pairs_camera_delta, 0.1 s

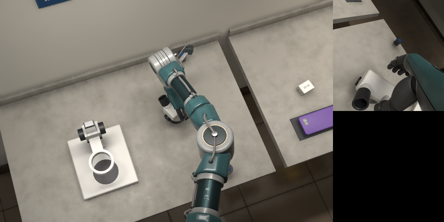R 48 -32 1520, -12 25 96, 68 72 -10, 82, tips 15 -2 124, 21 95 126, 4 95 125, -13 96 122, -27 96 107. Base. Camera 2373, 3 -35 -94

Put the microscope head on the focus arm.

position x=-4 y=+5 z=+20 rotation rx=+0.1 ry=+0.0 rz=+0.0 thumb thumb_x=+0 thumb_y=+0 thumb_z=+0 index index_x=+0 index_y=+0 index_z=+0 middle middle_x=+0 middle_y=+0 middle_z=+0 ring ring_x=+0 ring_y=+0 ring_z=+0 little little_x=+0 little_y=+0 little_z=+0 | base forward=+0 left=+0 turn_left=+0.0
